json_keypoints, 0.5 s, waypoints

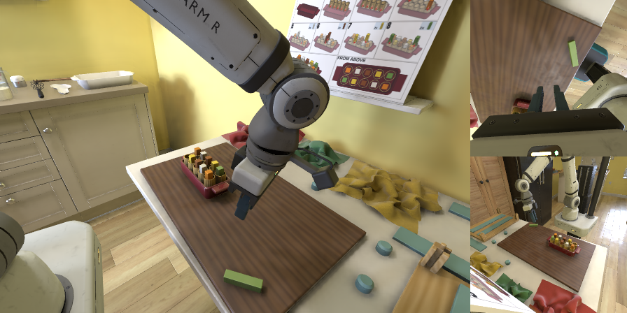R 452 -67 121, -12 22 -97, -87 -49 0, 21. Camera 285 -315 404, 43 75 -51, 87 -49 1
{"arm": {"points": [466.7, -93.4, 236.9, 469.9, -56.9, 120.9, 434.4, -76.9, 120.7]}}

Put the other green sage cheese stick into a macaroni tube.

{"arm": {"points": [484.3, -216.3, 169.7, 448.1, -141.8, 80.5, 417.1, -168.4, 80.2]}}
